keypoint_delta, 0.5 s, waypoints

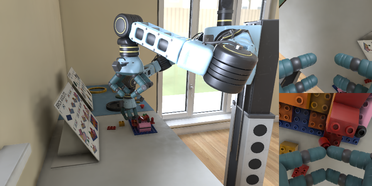R -62 454 1063, 0 100 0, 46 0 -89, 0, tips 19 -7 108, 19 9 110, -19 6 108, -19 -6 108. L -31 194 635, 0 100 -1, -91 0 42, 22, tips 19 19 109, 19 -19 109, -19 -19 109, -19 19 109. Base. Camera 511, 0 27 96, 100 1 0

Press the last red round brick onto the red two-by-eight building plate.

R502504497t500504498i500491493m500494496r500505496 L500500500495500502503500498t500500500i500500500m500500500r500500500 B500500500
